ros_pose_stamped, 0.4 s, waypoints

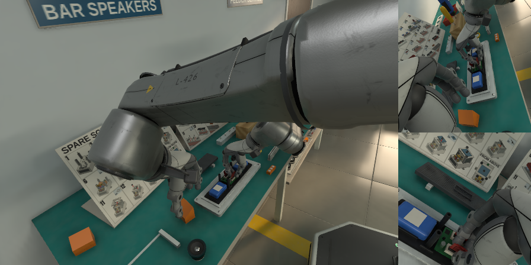R 577 197 56, 5 5 -100, 99 -16 4, 5, tips 17 38 134, 26 60 136, 7 60 135, -11 47 60. L 566 486 218, 0 0 -100, -21 98 0, 66, tips 12 -10 134, 26 -92 135, 7 -92 135, -11 -44 71. Base. Camera 347 744 565, 48 -73 -49, -86 -49 -11
right_pose: {position: {x: 0.5771, y: 0.1975, z: 0.0558}, orientation: {x: -0.762, y: -0.646, z: -0.033, w: 0.003}}
right_gripper: {position: 0.0054}
right_thumb: {thumb_x: 0.0165, thumb_y: 0.0383, thumb_z: 0.1340}
right_index: {index_x: 0.0256, index_y: 0.0596, index_z: 0.1356}
right_middle: {middle_x: 0.0068, middle_y: 0.0600, middle_z: 0.1348}
right_ring: {ring_x: -0.0107, ring_y: 0.0466, ring_z: 0.0604}
left_pose: {position: {x: 0.5663, y: 0.4859, z: 0.2180}, orientation: {x: 0.103, y: -0.995, z: 0.002, w: 0.001}}
left_gripper: {position: 0.0662}
left_thumb: {thumb_x: 0.0119, thumb_y: -0.0097, thumb_z: 0.1336}
left_index: {index_x: 0.0257, index_y: -0.0920, index_z: 0.1351}
left_middle: {middle_x: 0.0067, middle_y: -0.0923, middle_z: 0.1354}
left_ring: {ring_x: -0.0106, ring_y: -0.0437, ring_z: 0.0713}
base: {forward: 0.0000, left: 0.0000, turn_left: 0.000}

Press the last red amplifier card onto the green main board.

right_pose: {position: {x: 0.5769, y: 0.1978, z: 0.0556}, orientation: {x: -0.762, y: -0.646, z: -0.033, w: 0.005}}
right_gripper: {position: 0.0089}
right_thumb: {thumb_x: 0.0164, thumb_y: 0.0382, thumb_z: 0.1340}
right_index: {index_x: 0.0248, index_y: 0.0615, index_z: 0.1356}
right_middle: {middle_x: 0.0068, middle_y: 0.0640, middle_z: 0.1348}
right_ring: {ring_x: -0.0106, ring_y: 0.0466, ring_z: 0.0604}
left_pose: {position: {x: 0.5663, y: 0.4860, z: 0.2178}, orientation: {x: 0.103, y: -0.995, z: 0.002, w: 0.001}}
left_gripper: {position: 0.0664}
left_thumb: {thumb_x: 0.0122, thumb_y: -0.0098, thumb_z: 0.1336}
left_index: {index_x: 0.0257, index_y: -0.0916, index_z: 0.1351}
left_middle: {middle_x: 0.0066, middle_y: -0.0925, middle_z: 0.1354}
left_ring: {ring_x: -0.0105, ring_y: -0.0437, ring_z: 0.0714}
base: {forward: 0.0000, left: -0.0001, turn_left: 0.000}
